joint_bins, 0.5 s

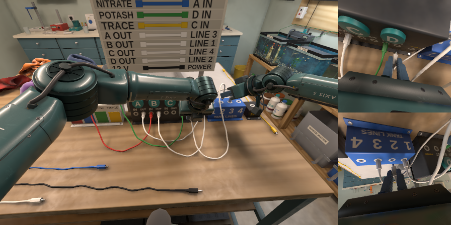R joints 95 58 -102 91 -97 33 13, 634 -269 968, 69 33 -65, -44 90 0, 12. L joints 97 -10 -109 65 -105 68 -98, 563 -117 913, 50 0 -87, 0 -100 0, 12. Torso joints 357. Base. Camera 115 -5 1297, 78 -4 -62, -6 -100 0

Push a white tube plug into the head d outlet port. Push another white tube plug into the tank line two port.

127 128 128 128 129 125 127 0 127 127 127 127 127 127 128 0 128 128 128 128
